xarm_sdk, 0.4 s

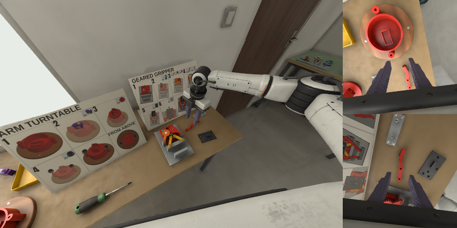R 513 -192 81, 0 1 -100, -88 -48 0, 47. L 170 644 102, 0 -1 -100, -99 -16 0, 47. Base. Head -10 49. Camera 147 -14 569, 65 -12 -75, -17 -98 0
right.set_servo_cartesian([513.3, -191.5, 80.5, -179.7, 0.3, -61.5])
right.set_gripper_position(313)
left.set_servo_cartesian([170.1, 643.9, 102.5, -180.0, -0.5, -80.8])
left.set_gripper_position(312)
base.move(0.0, 0.0, 0.0)
head.move(-10.0, 48.6)

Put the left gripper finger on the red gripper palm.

right.set_servo_cartesian([513.3, -191.6, 80.2, -179.8, 0.3, -61.5])
left.set_servo_cartesian([139.1, 735.8, 82.6, -180.1, 0.1, -76.6])
